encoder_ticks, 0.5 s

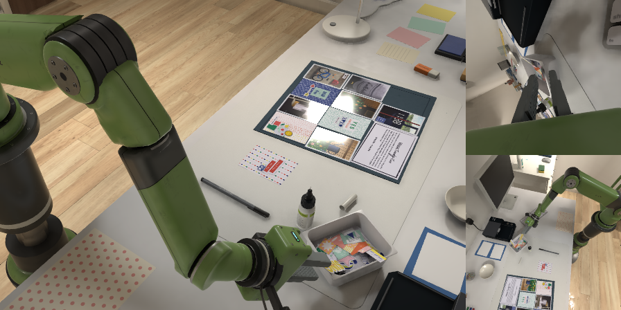R joints -1 68 91 92 53 -79, 538 168 57, 42 69 -59, -31 -50 -81, 21. Camera 649 -240 683, -41 60 -69, 83 56 0
2041,2824,3081,3091,2650,1153,21

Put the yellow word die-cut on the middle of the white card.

2027,2843,3054,3099,2642,1164,21
